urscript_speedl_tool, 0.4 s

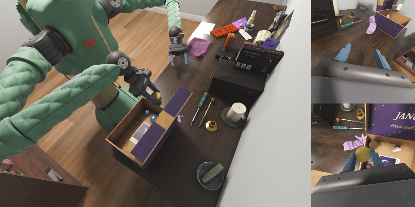R -54 537 391, 55 82 -13, -22 0 -97, 43. L 80 647 697, 5 37 -93, -100 0 -5, 70. Camera 723, -8 83 54, 100 10 0

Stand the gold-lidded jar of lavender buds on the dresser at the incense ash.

speedl(in_tool([0.078, -0.216, 0.052, 0.12, -0.01, -0.17]), a=5) # right
rq_move(179) # right
speedl(in_tool([-0.001, -0.001, -0.003, 0.00, 0.00, 0.00]), a=5) # left
rq_move(93) # left
